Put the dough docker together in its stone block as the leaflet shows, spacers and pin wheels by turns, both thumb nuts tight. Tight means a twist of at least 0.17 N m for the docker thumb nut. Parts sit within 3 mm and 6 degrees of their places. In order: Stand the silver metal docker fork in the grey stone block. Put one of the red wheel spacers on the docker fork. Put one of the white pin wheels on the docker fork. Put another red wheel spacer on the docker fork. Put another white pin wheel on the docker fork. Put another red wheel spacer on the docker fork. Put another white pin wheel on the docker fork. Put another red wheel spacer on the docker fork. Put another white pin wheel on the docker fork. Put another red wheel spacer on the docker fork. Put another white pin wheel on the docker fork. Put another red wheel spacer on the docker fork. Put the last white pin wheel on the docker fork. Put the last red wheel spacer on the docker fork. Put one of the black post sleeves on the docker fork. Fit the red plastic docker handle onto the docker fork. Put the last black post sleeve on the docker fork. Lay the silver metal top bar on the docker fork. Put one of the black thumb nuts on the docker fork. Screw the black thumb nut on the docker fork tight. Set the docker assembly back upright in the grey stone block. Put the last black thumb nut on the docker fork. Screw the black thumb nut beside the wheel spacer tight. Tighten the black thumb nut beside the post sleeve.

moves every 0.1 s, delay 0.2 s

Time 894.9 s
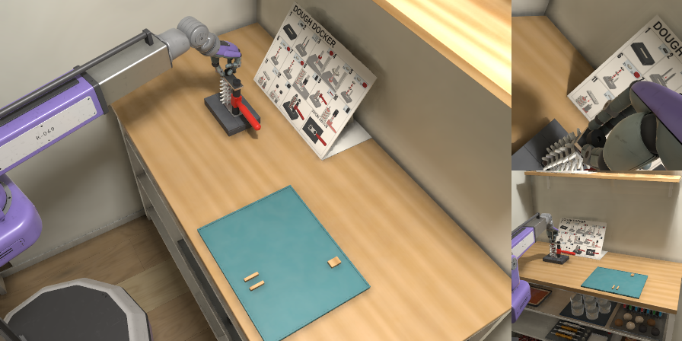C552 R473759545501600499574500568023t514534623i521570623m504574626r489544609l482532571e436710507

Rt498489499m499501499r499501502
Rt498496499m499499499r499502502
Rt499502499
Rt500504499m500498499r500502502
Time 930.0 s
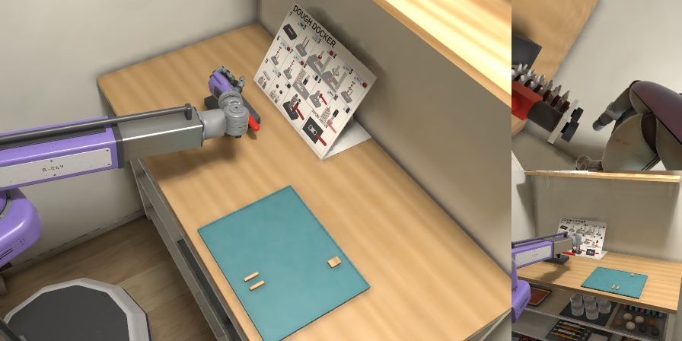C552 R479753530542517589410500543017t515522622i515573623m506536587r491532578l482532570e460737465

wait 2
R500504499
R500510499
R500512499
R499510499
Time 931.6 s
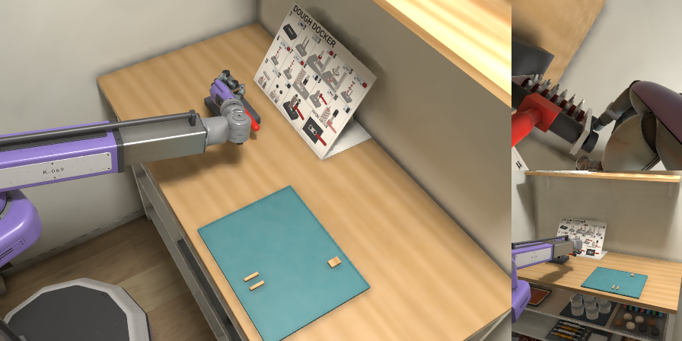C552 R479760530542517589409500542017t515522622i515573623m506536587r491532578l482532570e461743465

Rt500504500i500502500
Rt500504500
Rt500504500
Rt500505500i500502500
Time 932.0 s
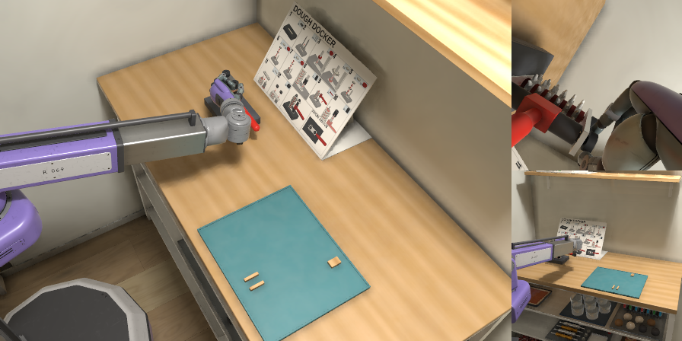C552 R479760530542517589409500542009t515527622i515567623m506536587r491532578l482532570e461743465

Rt500505500i500502500
Rt500504499i500498500
Rt502517494i502483497m500499497r500499497l501499498
Rt504531484i505468489m500498496r500499496l501499496
Rt506540475i508458480m500498496r500499496
Rm500498496r500499496l502499496
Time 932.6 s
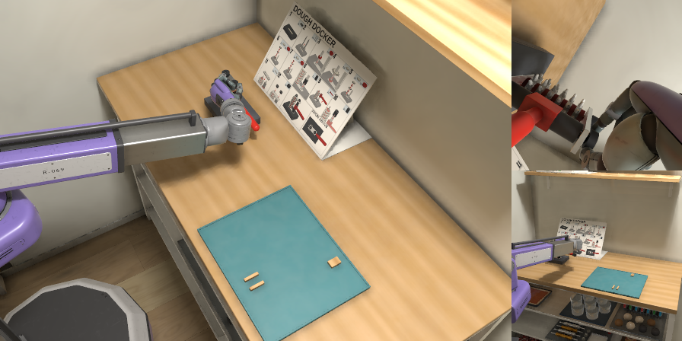C552 R480760530542517589409500542004t515532622i515567623m506536586r492531578l482532570e462743465

Rt506539476i507458480m500498496r500499496l502500496
Rm500499496r500499496l501500496
Rm500499496r500499496l501499496
Rm500499496r500499496l500499496
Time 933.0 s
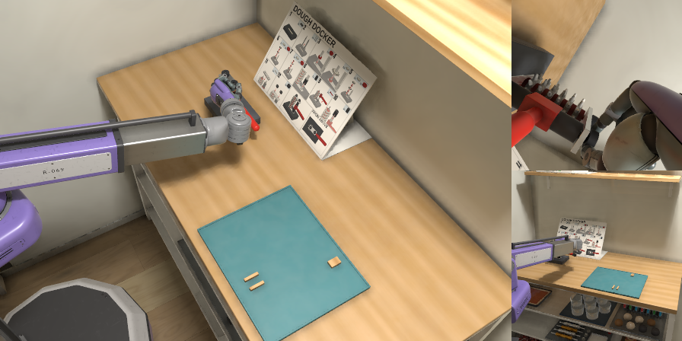C552 R480760530542517589409500542001t515534621i516566623m506534581r492530573l483531564e462743465

Rm500499496r500499496
Rm500499496r500499496l500500498
Rm500499496r500500496l500501498
hold
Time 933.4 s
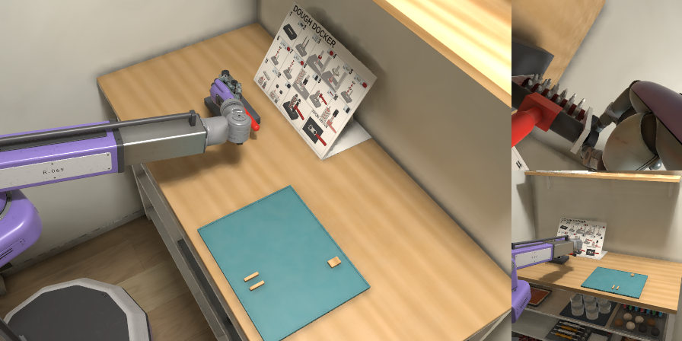C552 R480760530542517589409500542000t515534621i516566623m507532575r492528568l483530558e462743465

Rm500500497r500500497
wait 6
R498500500500508500500
R497500501500516500500
R496500501500520500500
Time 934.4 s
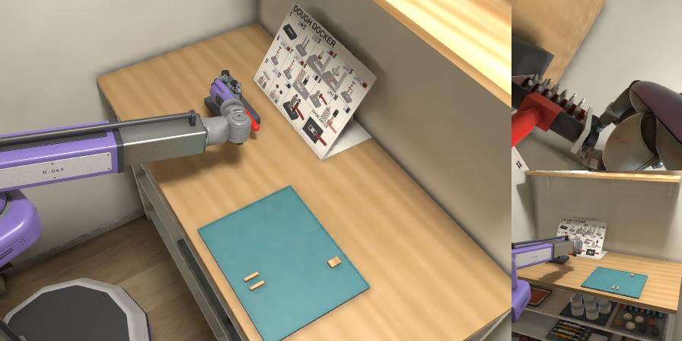C552 R480760530542517589410500543000t515534621i516566623m507532571r492528565l483531556e461743465

R496500501500520500500
R497500501500514500500
hold
hold
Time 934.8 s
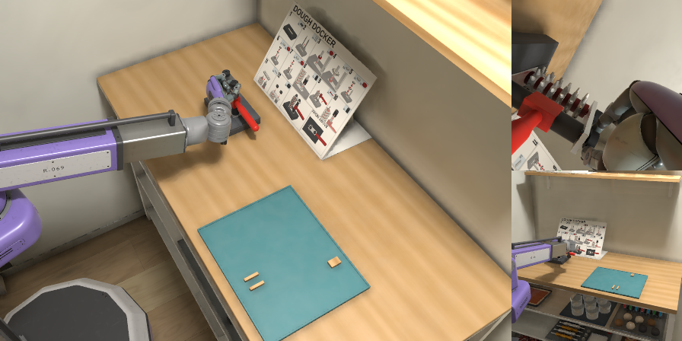C552 R479760530563517575423499564000t514534622i516566622m507532571r492528565l483531556e449742465

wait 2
Rt503521490i503478493
Rt500500501i500501500r500499500
R500499500t500499500r500500501
Rr500501500
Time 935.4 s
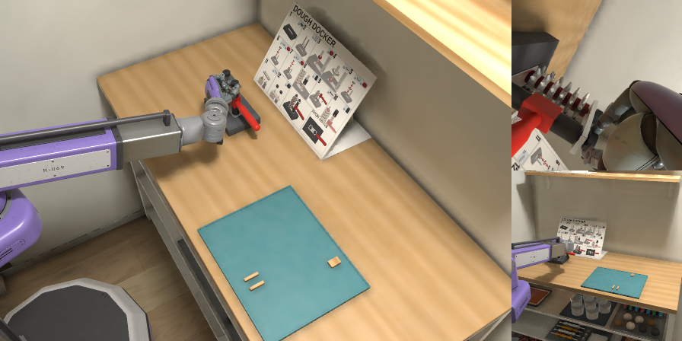C552 R479760530565517574425499566000t515534621i515566622m507532571r492528565l483531556e446742465

Rt500501499i501500500r500500499
Rt500500499i500501500r500500499
Rt500496499i500505500m500500501r500500501
Rt501491499i500509500m500500506r499501505l500500502
Rt501490500i500508500m500502510l499500509
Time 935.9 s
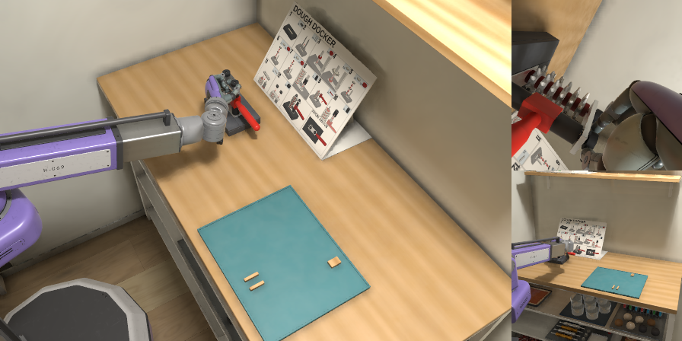C552 R479760530565517574425500567004t514531622i516568623m507532571r492528565l483531557e446742465

Rt500494501i499504500m500502508l499500506
Rt500498501i499500500m500503509r500502507l500500505
Ri499498500m500503507r500502506l500501503
Rm499502504r500502506l501500505
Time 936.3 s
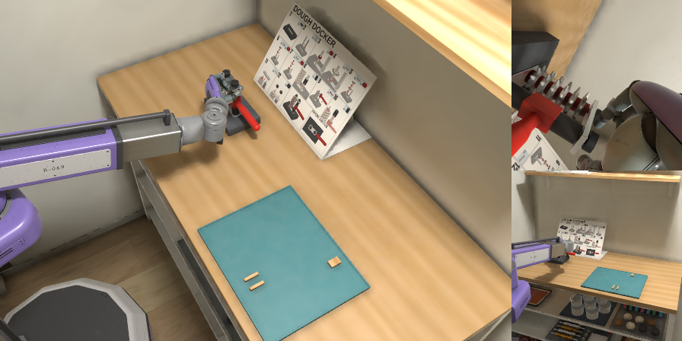C552 R479760530565517574425500567018t515522621i516577623m507533579r491529570l482531563e446742465

Ri500497500m499501502l500501506
Rm500501501l500501505
Rl500501502
Rl500501502
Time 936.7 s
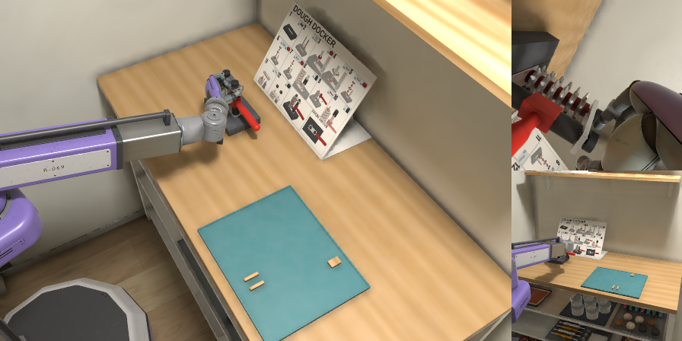C552 R479760530565517574425500567018t515522622i515575623m506536585r491531577l483531568e446742465

Rm500500501
hold
hold
R500499500
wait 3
R500499499500495500500
R501499499500490500500
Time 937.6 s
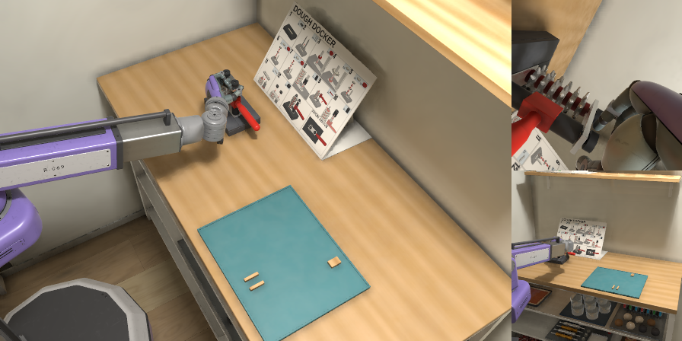C552 R479760531565517574425500567018t515522622i515573623m507536587r491532578l482532570e446742465

R503499499500488500500
R503499499500489500500
R502500499500493500500
R500500499
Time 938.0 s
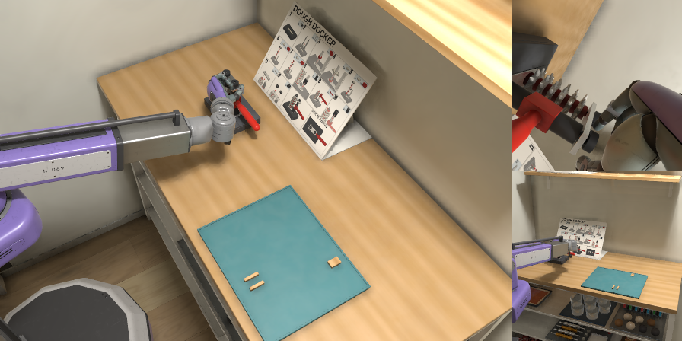C552 R480760531556517581418500557017t515522622i515573623m507536587r491532578l482532570e452742465

R499499499500499500500
hold
hold
Rt500503500i500498500
Rt500505500i500497500
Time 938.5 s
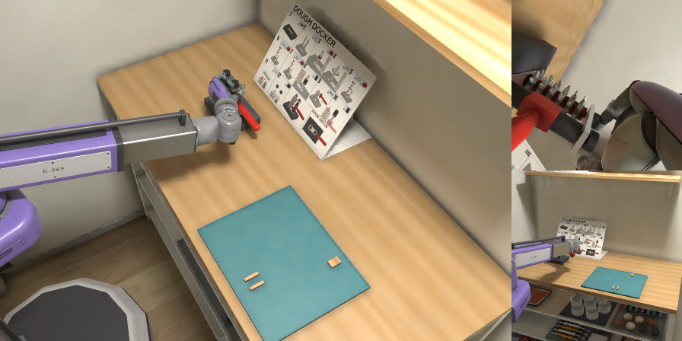C552 R480760531552518584415500553017t515522622i515573623m507536587r491532578l482532570e455742465

hold
Rt500504500i500498500
Rt500504500i500497500
Rt500504500
Rt500504500i500497500
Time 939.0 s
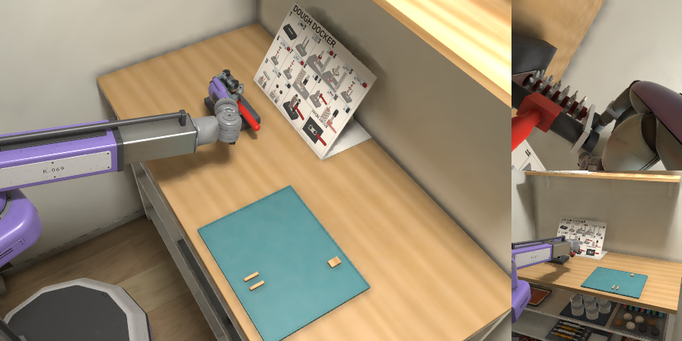C552 R480760531552518584415500553011t515527622i515570623m507536587r491532578l482532570e455742465

Rt500504500i500497500
Rt500499500i500496500
Rt501515495i502485497m500499498r500499498l500500499
Rt504531485i506469489m500498496r500499496l501499496
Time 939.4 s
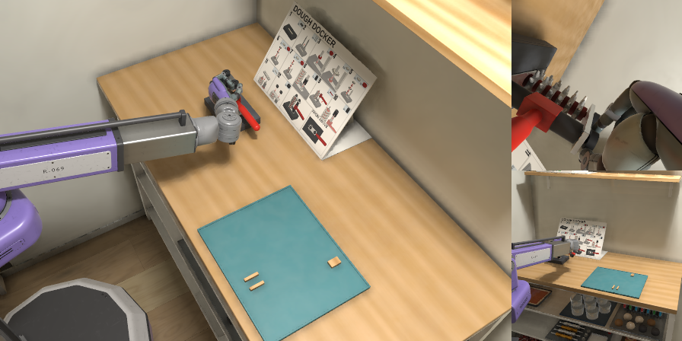C552 R480760531552518584415500553006t515531622i515568623m507536587r491532578l482532570e455742465

Rt506542475i508457479m500498496
Rm500498496r500499496l502499496
Rm500498496r500499496l502500496
Ri508458479m500498496r500499496l501500496
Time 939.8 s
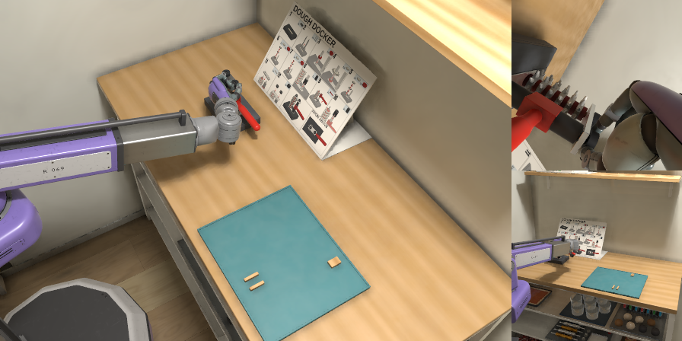C552 R480760531552518584415500553002t515533621i515565622m507534583r492531575l483531567e455742465

Rm500499496r500499496l501499496
Rm500499496r500499496l500499496
Rm500499496r500499496l500500496
Rm500499496r500499496
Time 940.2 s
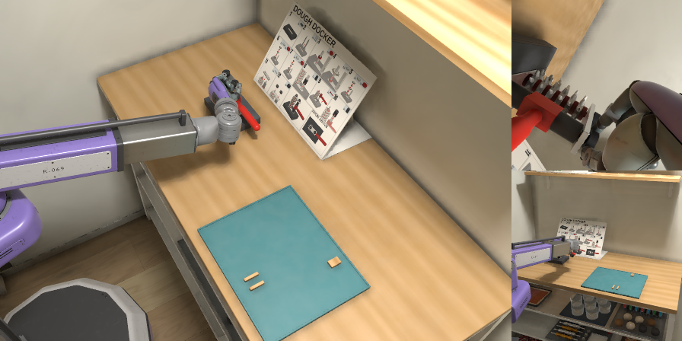C552 R480760531552518584415500553001t515533621i516565623m507532579r492529571l484531561e455742465

Rm500499496r500499496l500500498
Rr500500496l500500499
Rm500500497
hold
Rm500501498r500500497
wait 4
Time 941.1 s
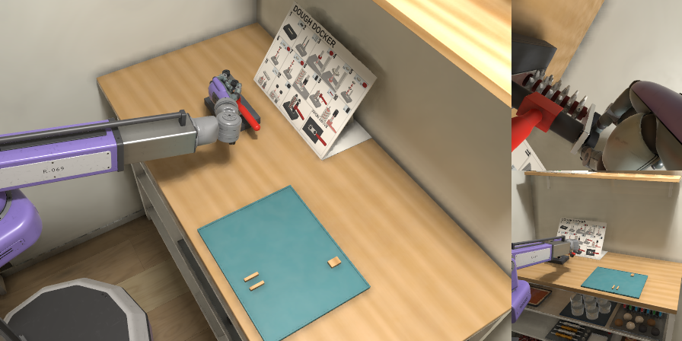C552 R480760531552518584415500553001t515533621i516565623m507532571r492528564l483531557e455742465

R499499500500508500500
R498499501500516500500
R496499502500520499500
R497500501500520499500
R498500500500513500500
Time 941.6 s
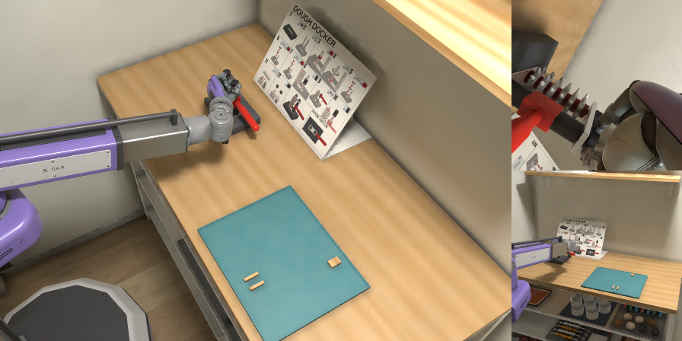C552 R480760531563518576423500564001t515533622i516565623m507532571r492528564l483531557e450742465

R499499499500506500500
hold
hold
R500500500t505531484i506467487m500500499
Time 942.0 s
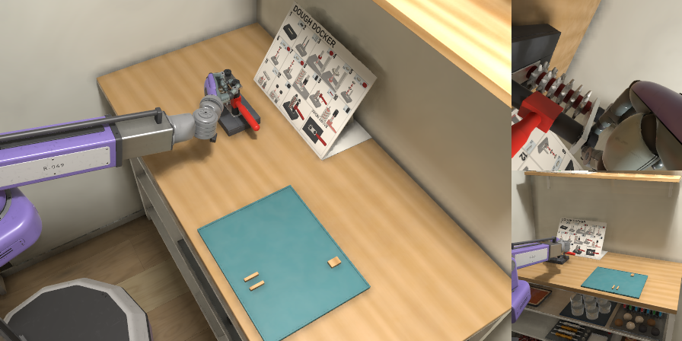C552 R479760531573517566433500575000t515534621i516564622m507532571r492528564l483531557e440742466

Rt502511496i502488497r500500499
Rt500499500i500501500m500500501r500501500
Rm500500501r499500500
Ri500501500r500500499
Rt500500499r500500499
Rt500498499i500502500
Rt500493499i500507500m500501503r500500503l500500503
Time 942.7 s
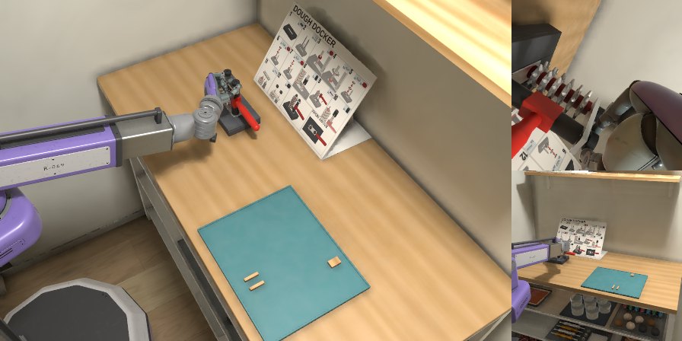C552 R479760531574517565434500575004t515531622i515567623m507532571r492529565l483531557e440742467

Rt501489500i500512500m500502506r499501506l500500505
Rt501492501i500509500m500501506l500501510
Ri500503500m500500508l500501506
R499499499t500500501m499502510r500501503
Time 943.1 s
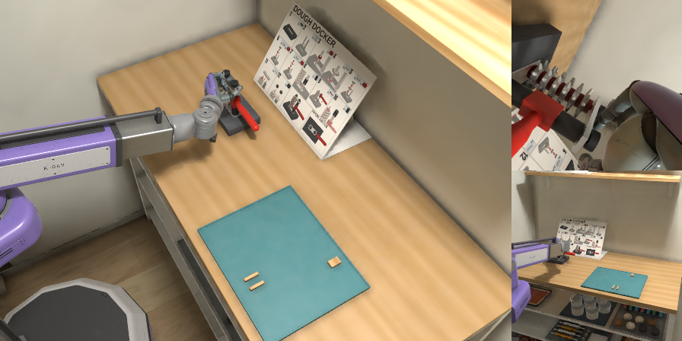C552 R480760531574517565434500575017t515523621i515576623m507534575r492529569l483531560e440742467

R499499498i500498500r500501503l500501502
Ri500497500m500501503r500501503l500501503
Rm500501502r500501503
Ri500497500m500501501r500501503l500501502
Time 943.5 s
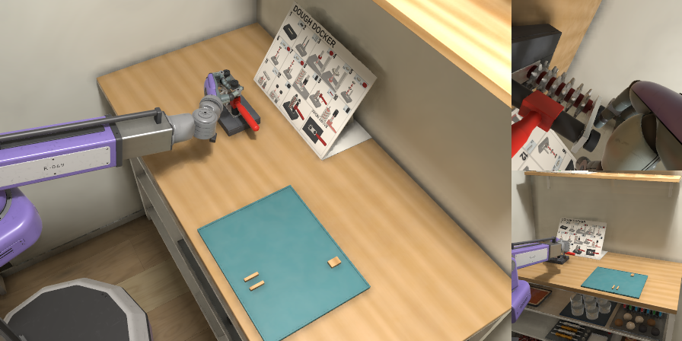C552 R479760531574517565434500575020t515521622i515577623m506535585r492530574l482532565e440742466

Rl500501502
Rr500500502l500500504
R500496500l500500503
R500490499l500500501
R500485499l500500501
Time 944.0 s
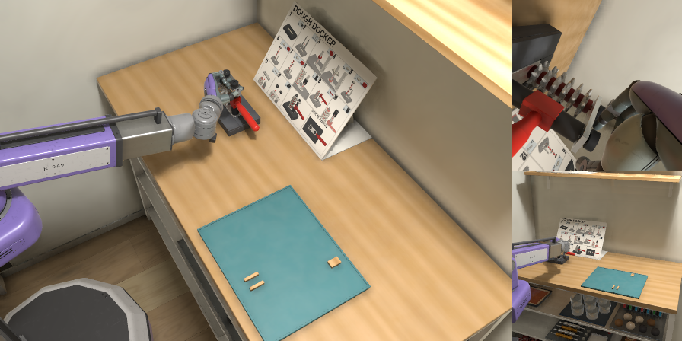C552 R479760531574517565434500575018t515521622i516574623m506536586r492531578l482532570e440742466

R499482499
R497482497
R495482492
R493482486
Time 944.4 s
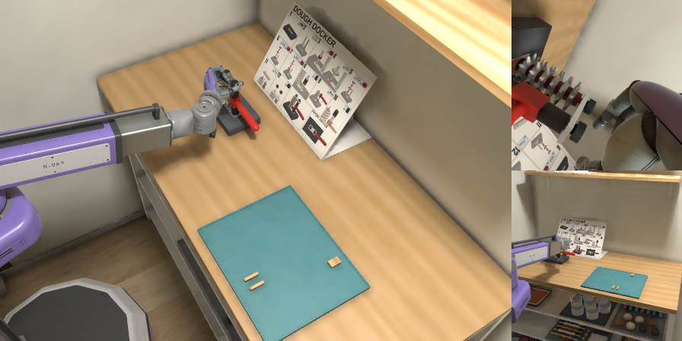C552 R479754531574518565434500575018t515521622i516574623m506536586r492531579l482532571e440738466

R490482480
R489482475
R488482470
R488483469
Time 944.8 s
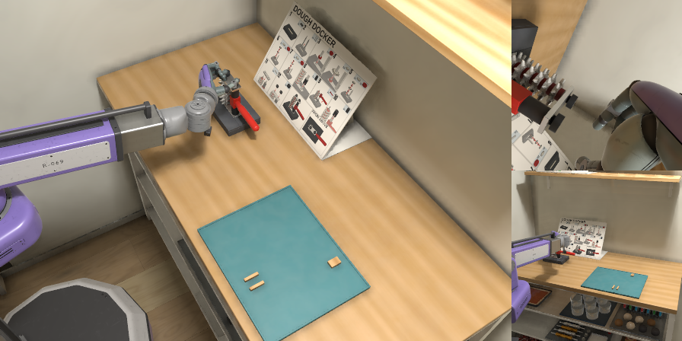C552 R476747525574517565434500575018t515521622i516574623m506536586r492531579l482532571e437732462

R488483468
R490486473
R493489479
R497493488
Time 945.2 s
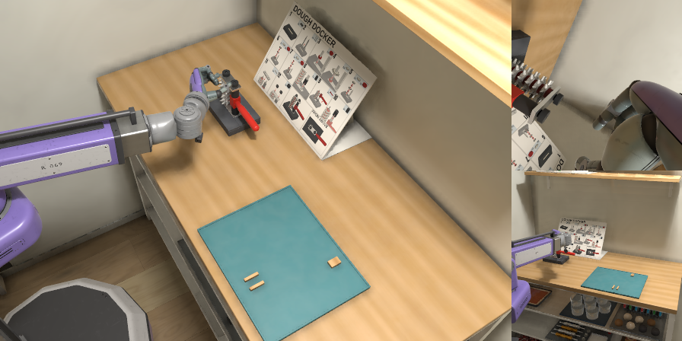C552 R472741512574517565434500575018t515521622i516574623m506536586r492531579l482532571e431726451

hold
R500499499
hold
hold
R500493498t500496500i500505500
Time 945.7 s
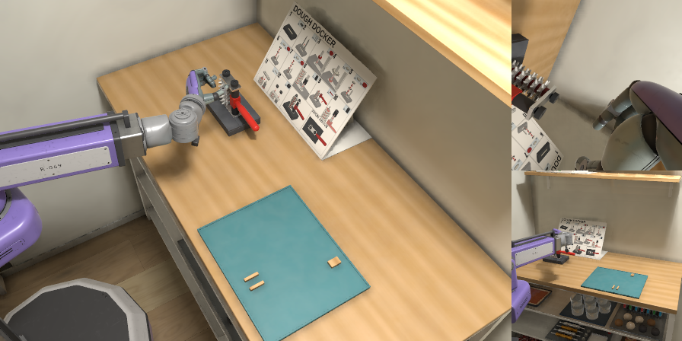C552 R471738508574517565434500575018t515521622i516574623m506536586r492531579l482532571e429724446

R500487496t500492500i500508500
R501484495t500489500i500511500
R501484496t500488500i500511500
R501483496t500489500i500511499
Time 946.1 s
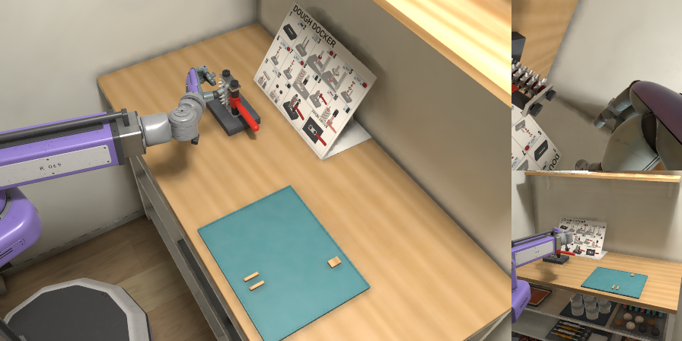C552 R471735507574518565434500575026t515516622i516579623m506536587r492531579l482532571e429722446

R501483496t500489499i500510498
R501483496t500489500i500510498
R501486497t500489500i500510498
R501492498t500490500i500509497
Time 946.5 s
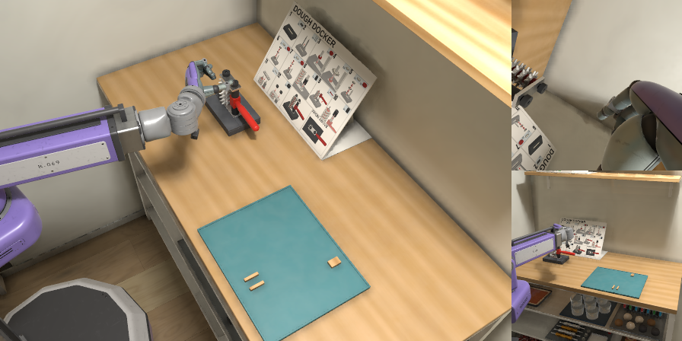C552 R471729506574518565434500575047t515502622i516593622m506536587r492531579l482532571e430717445

hold
R500499499
hold
hold
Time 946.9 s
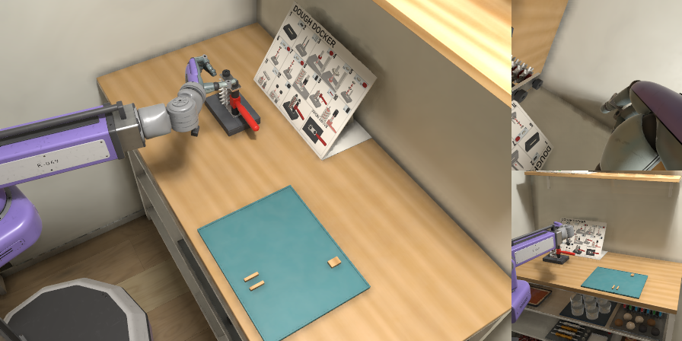C552 R472726505574517565434500575063t515491622i516603619m506536587r492531579l482532571e430714444

hold
hold
hold
hold
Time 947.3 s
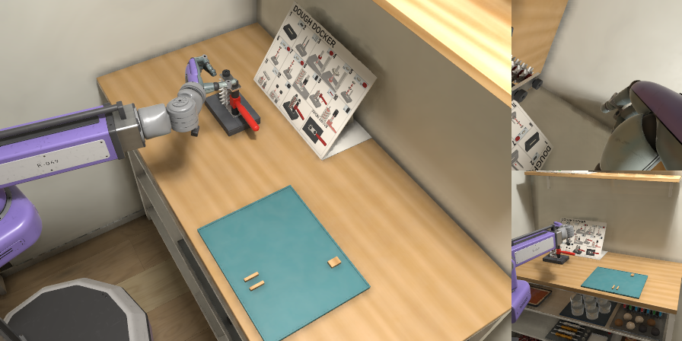C552 R472726505574517565434500575064t515490622i516603619m506536587r492531579l482532571e430714444

hold
hold
hold
hold
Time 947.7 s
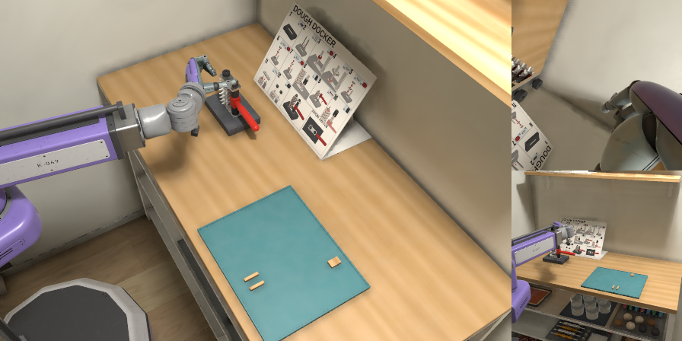C552 R472726505574517565434500575064t515490622i516603619m506536587r492531579l482532571e430714444

done
